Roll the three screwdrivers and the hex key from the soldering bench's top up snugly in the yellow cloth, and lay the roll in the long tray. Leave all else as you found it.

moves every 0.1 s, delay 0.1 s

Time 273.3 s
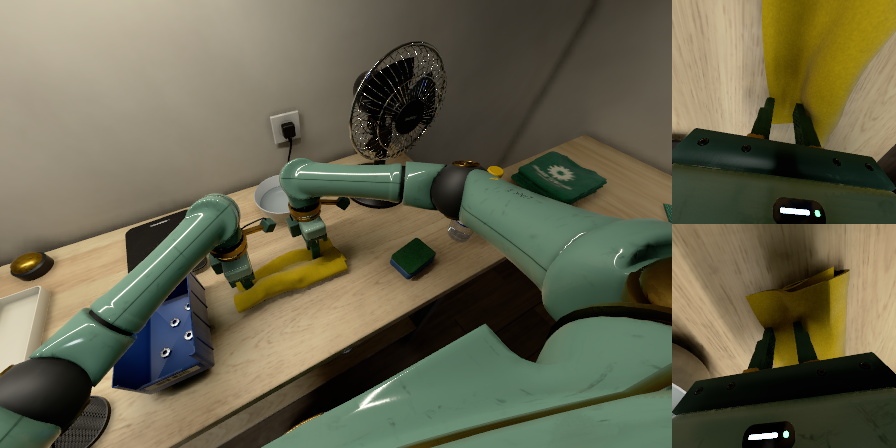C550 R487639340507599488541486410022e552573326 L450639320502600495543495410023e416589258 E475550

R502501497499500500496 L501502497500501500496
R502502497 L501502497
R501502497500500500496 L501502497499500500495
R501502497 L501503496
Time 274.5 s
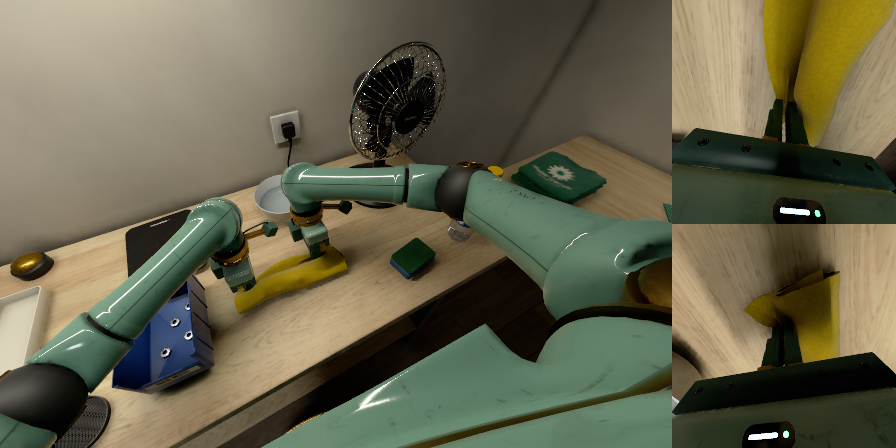C550 R488639338507599488541486410004e554573326 L452639317502600496542495409006e415590256 E475550

hold
hold
hold
hold
hold
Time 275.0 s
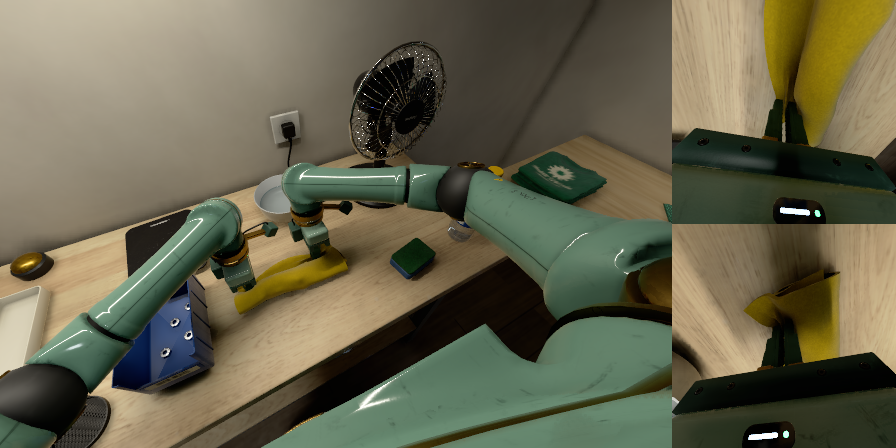C550 R488639338506599488541486410004e554573326 L452639317502600496542495409006e415590256 E475550

hold
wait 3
R501503499
hold
R501502499
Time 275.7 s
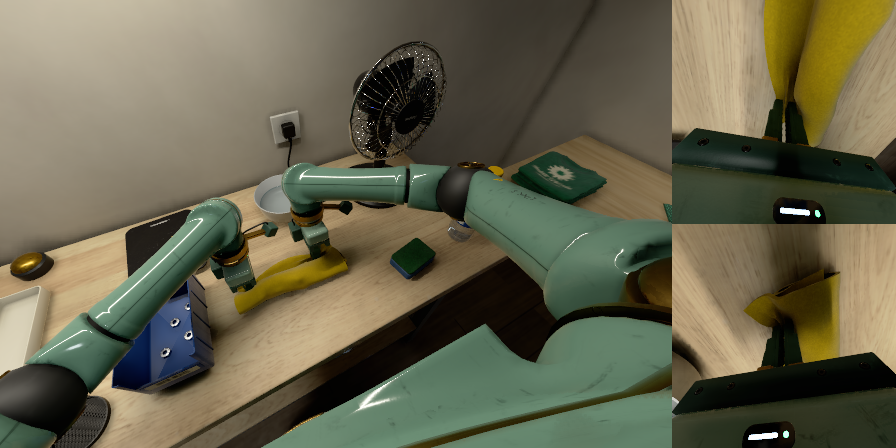C550 R488639338506599488541486410004e554573326 L452639317502600496542495409006e415590256 E475550

hold
hold
hold
L500502499
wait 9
R501503499
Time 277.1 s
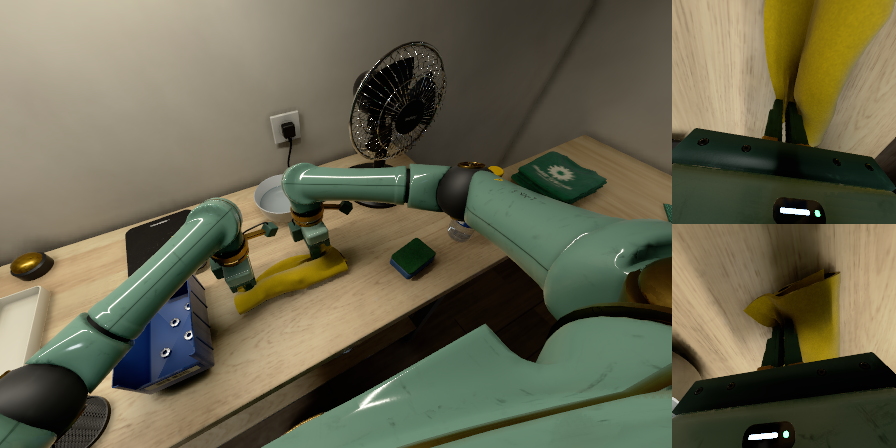C550 R488639338506599488541486410004e554573326 L452639317502600496542495409006e415590256 E475550

hold
R501502499
hold
hold
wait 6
